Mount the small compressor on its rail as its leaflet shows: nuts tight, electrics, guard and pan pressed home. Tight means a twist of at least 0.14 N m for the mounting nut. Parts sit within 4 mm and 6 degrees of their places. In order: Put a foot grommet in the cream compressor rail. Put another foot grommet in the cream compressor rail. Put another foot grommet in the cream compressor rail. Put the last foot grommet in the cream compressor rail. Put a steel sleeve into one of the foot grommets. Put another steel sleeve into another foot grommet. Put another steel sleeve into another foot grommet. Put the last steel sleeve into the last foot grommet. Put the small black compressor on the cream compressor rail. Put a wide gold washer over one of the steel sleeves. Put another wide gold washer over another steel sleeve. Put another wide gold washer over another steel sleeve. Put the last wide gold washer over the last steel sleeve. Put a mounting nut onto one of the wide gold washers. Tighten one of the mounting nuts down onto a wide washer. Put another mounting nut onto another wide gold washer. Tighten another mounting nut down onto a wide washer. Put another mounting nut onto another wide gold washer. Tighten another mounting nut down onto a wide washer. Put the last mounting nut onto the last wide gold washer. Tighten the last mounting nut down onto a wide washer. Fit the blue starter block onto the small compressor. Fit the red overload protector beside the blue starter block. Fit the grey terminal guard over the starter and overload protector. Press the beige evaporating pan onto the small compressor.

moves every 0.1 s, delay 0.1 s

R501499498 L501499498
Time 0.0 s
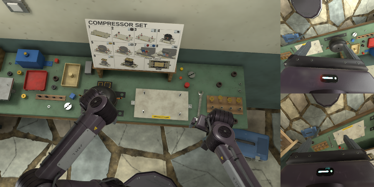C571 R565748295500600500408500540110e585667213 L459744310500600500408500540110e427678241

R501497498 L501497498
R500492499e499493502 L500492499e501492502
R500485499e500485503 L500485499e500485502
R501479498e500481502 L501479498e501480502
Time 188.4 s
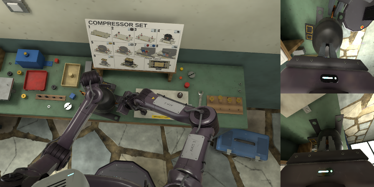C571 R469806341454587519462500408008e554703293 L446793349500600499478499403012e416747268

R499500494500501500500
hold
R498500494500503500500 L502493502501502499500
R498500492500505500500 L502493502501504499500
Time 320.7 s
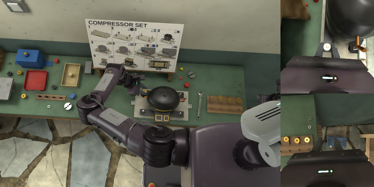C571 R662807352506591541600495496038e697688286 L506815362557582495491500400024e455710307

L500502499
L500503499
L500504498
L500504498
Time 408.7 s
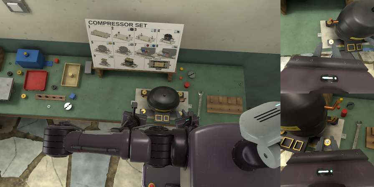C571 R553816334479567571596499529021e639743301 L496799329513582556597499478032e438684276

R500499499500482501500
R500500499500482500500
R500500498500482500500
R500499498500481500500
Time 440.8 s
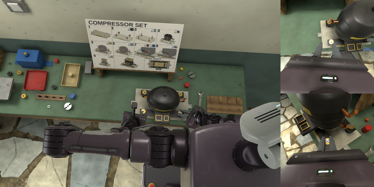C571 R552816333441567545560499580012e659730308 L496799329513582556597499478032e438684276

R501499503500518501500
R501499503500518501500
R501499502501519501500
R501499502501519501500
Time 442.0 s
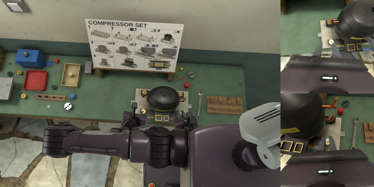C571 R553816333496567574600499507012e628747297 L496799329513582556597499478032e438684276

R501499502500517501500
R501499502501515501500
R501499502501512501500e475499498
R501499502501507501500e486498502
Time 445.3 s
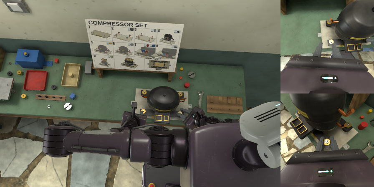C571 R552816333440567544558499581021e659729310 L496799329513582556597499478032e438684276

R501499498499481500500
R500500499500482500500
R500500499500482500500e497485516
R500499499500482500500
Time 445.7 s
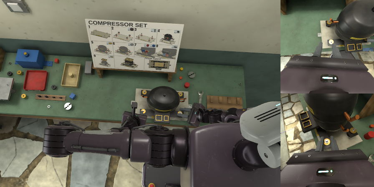C571 R552816333430567525533499594021e660723316 L496799329513582556597499478032e438684276

R500499498500482500500
R501500498500482500500
R501499499500482500500
R501499499500482500500
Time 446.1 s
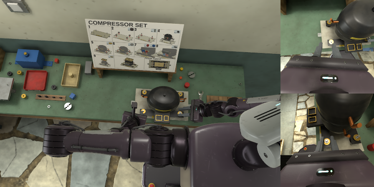C571 R551816333426567505506499600021e657717322 L496799329513582556597499478032e438684276

R501499499500482500500
R501499498500482500500
R501499498500485500500
R501499499500488500500
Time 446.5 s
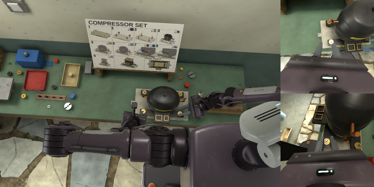C571 R551816332427567485479500598021e652713327 L496799329513582556597499478032e438684276

R501499499500493500500
hold
hold
hold
hold
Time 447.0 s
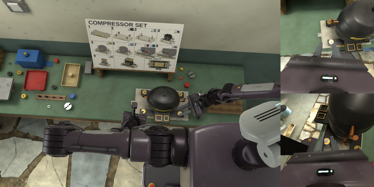C571 R552816332428567480473500596021e650712328 L496799329513582556597499478032e438684276

R500500498
hold
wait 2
R501499499501500500497
hold
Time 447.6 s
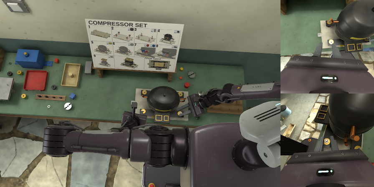C571 R551816332428567480473500596021e650712328 L496799329513582556597499478032e438684276

hold
R500500499500500500497
hold
R500499501500500500497
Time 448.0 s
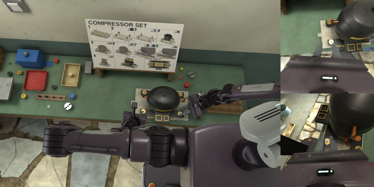C571 R551816332429567481473499596016e649712328 L496799329513582556597499478032e438684276

hold
R501499502501500501497
hold
R501499502501501500497
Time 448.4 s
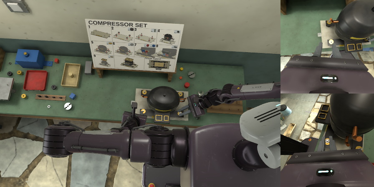C571 R551816331429567480473500596012e649712328 L496799329513582556597499478032e438684276

R500499502500504500500
R500499503500508500500
R500499503501512500500
R500499503501516500500
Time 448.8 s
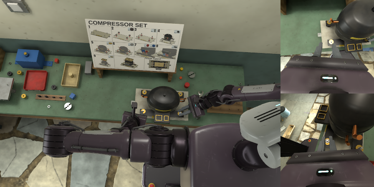C571 R551816332427567485480500598012e652714326 L496799329513582556597499478032e438684276

R500499503501519501500
R500499503501519501500
R500499503501519500500
R500499503500519500500
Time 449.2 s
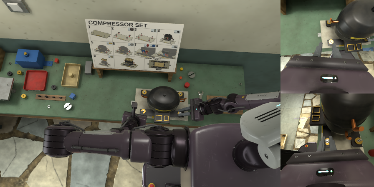C571 R551816332426567506508499600012e658719320 L496799329513582556597499478032e438684276

R501499503500518501500
R501499502501518501500
R501499502501519500500
R501499502500519500500e498512490
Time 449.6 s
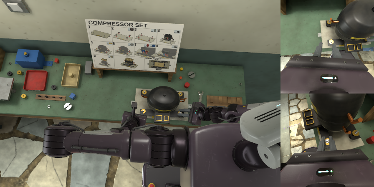C571 R551816333431567527535499594012e660724314 L496799329513582556597499478032e438684276

R501499502500518501500
R501499502500518501500
R501499502500518501500
R501499502501518501500
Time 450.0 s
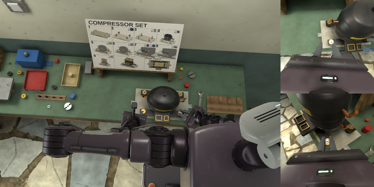C571 R552817333441567545560499580012e658731309 L496799329513582556597499478032e438684276

R501499502501519500500
R501499502500519500500
R501499502500518501500
R501499502501518501500
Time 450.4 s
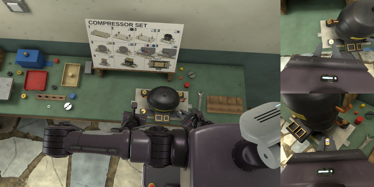C571 R552817333457567560580499559012e652738304 L496799329513582556597499478032e438684276

R500499501501518501500
R500499501500518501500
R500499501500518501500
R500499501501518501500
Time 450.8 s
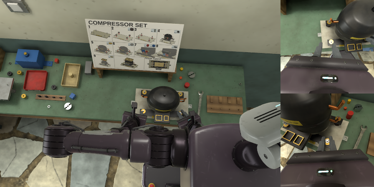C571 R552817334475567570594499534012e641744299 L496799329513582556597499478032e438684276

R500499501501517501500
R500499501500517501500
R500499501500518501500
R501499500501518501500
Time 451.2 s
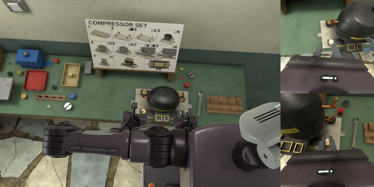C571 R553817334495567574600499507012e627748296 L496799329513582556597499478032e438684276

R500499500501516500500
R500499500501513500500e473499497
R500499500501509501500
hold
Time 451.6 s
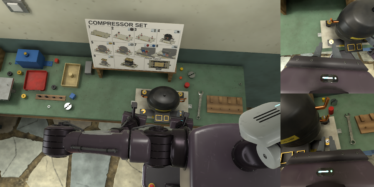C571 R553817334513567573599499483012e615748294 L496799329513582556597499478032e438684276

hold
R499499500500499501509
hold
hold
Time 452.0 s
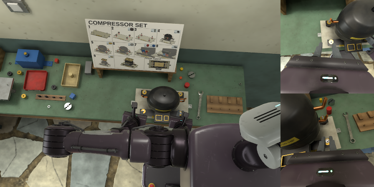C571 R553817334514567573598500481012e615748294 L496799329513582556597499478032e438685276

hold
hold
R500499500
R501499499500499500500
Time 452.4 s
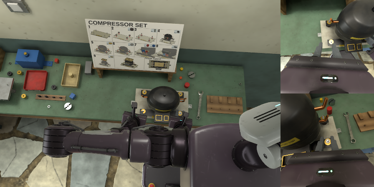C571 R553816334514567573598500482021e615748294 L496799329513582556597499478032e438684276

R501499499500495500500
R500499499501489500500
R501499499501485500500
R500499499500483500500
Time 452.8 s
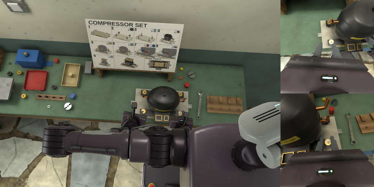C571 R553816334508567574599500490021e619748295 L496799329513582556597499478032e438684276

R500499499500482500500
R500499499500482500500
R500499499500482500500
R499499499500482500500
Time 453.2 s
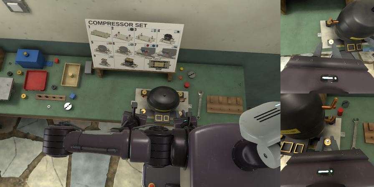C571 R552816334486567573598499520021e637745300 L496799329513582556597499478032e438684276

R500499499500481501500
R500499499500481501500
R500500498500482500500
R500500498500482500500
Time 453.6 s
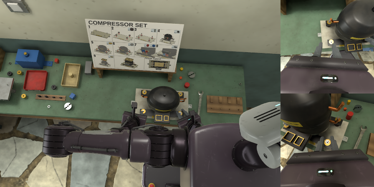C571 R552816334465567566588499547021e649740303 L496799329513582556597499478032e438684276

R501500499500482500500
R501499499500481500500
R500499498499481500500
R500500498499482500500
